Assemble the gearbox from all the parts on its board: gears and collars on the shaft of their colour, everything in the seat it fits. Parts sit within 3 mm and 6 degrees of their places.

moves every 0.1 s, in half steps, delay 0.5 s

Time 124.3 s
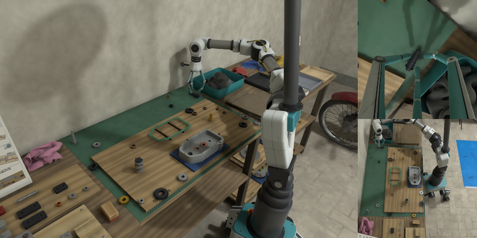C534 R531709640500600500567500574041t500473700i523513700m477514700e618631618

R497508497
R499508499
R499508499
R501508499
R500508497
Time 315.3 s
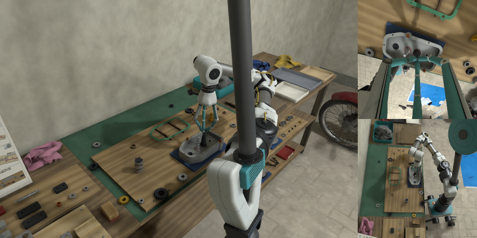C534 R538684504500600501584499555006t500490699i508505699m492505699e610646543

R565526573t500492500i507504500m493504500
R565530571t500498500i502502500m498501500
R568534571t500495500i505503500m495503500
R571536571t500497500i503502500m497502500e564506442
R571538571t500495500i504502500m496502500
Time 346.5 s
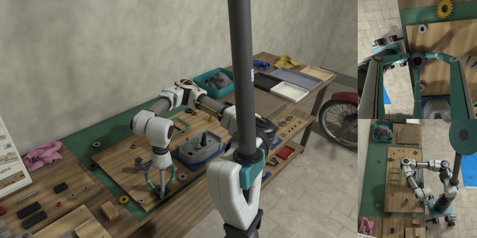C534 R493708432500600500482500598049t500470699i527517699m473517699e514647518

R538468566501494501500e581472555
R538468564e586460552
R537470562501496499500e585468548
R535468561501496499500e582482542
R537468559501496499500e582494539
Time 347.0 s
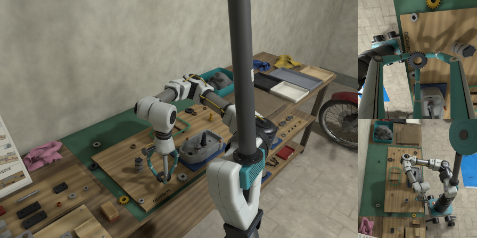C534 R496699443500600500480500598049t500470698i527517699m473517699e522643525

R538466561503496500500
R538466561503496500500t500518496m525484491
R540468559503496500500e595484530
R538470558501496499500e598480527
R543474557e602488525
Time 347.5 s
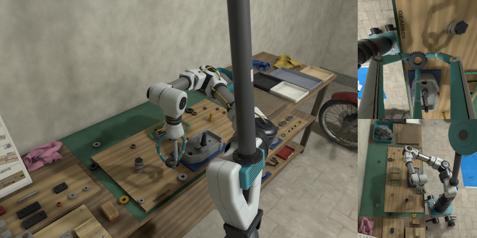C534 R503693456499600500477500597049t500470698i527516699m473517699e539637535

R548480557e600506524
R551488557e603516521
R554492556
R552492555
R551492557
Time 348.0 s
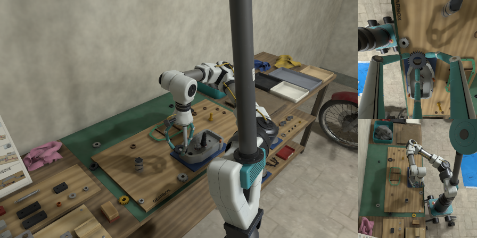C534 R512686471499600501474499597049t500469699i527516699m473516699e557634542

R548490557
R548488557
R550492555
R548496554
R545500548
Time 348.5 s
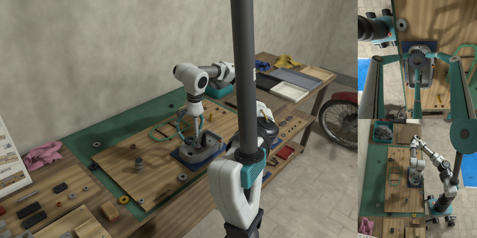C534 R523684483499600501474499596049t500469699i527516699m473516699e578636545

R540502540
R531504528
R523504520
R513504513
R506504506
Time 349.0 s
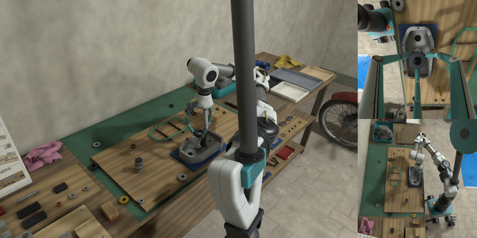C534 R532683495499600501474499596049t500469699i527516699m473516699e598641545

R501504501
R500504497
hold
hold
hold
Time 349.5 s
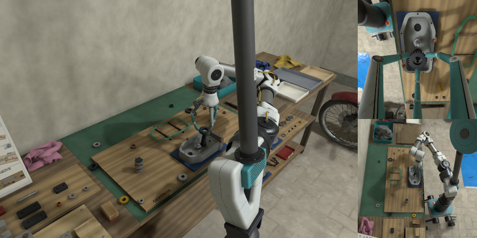C534 R539685501499600501474499596049t500469699i527516699m473516699e610644543

Ri474485491m524483491
hold
hold
R500496494
hold
Ri476484492m525485492
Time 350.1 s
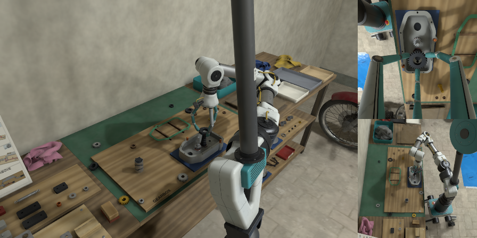C534 R539686502500600501474499597049t500469699i527516699m473516699e611644543

hold
R500496497
hold
hold
R500496497500498500500
R500498497
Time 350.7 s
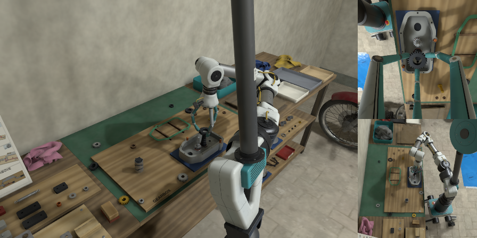C534 R539686502500600501474499596049t500469699i527516699m473515699e610644543

R499498499
R499500499497500500500
R499500499
R499500499
hold
R497498497
R499500496
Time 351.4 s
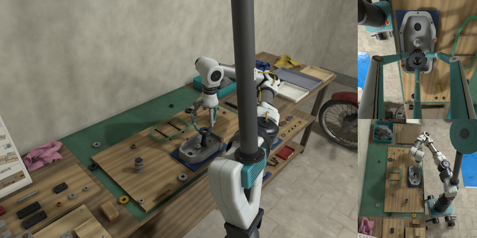C534 R539686502500600501473499596049t500469699i527516699m473516699e610644543

R500502497
R500508497
R501512499
R500516497
R500516497
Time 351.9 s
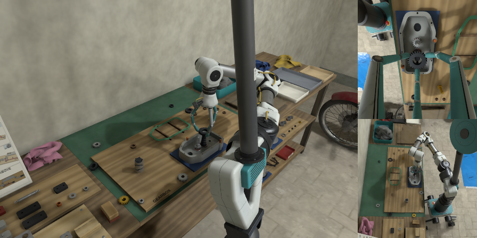C534 R538687502500600500473500596049t500469699i527516699m473516699e611645542

R500516497
R500516497
R500516497
R500514497
R501514496
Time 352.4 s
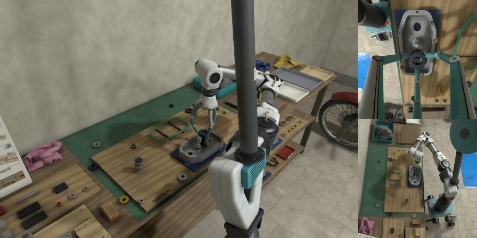C534 R538689502500600500473500596049t500469699i527516699m473516699e612646542

R501514496
R501512496
R500508497
R500504497
hold
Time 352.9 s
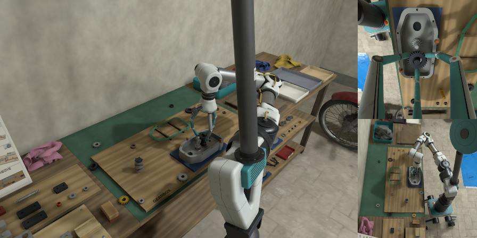C534 R538694502500600500473500596049t500469699i527516699m473516699e613647542

hold
hold
R500498497
hold
hold
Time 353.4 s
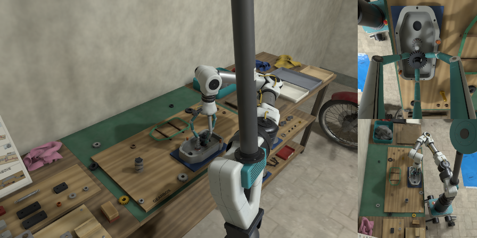C534 R539696502500600500473500596049t500469699i527516699m473516699e614648542

R500498497
R499500496i476483491
R500502494
R501504496
R501506496
R500508497
R499510496
R499508499
hold
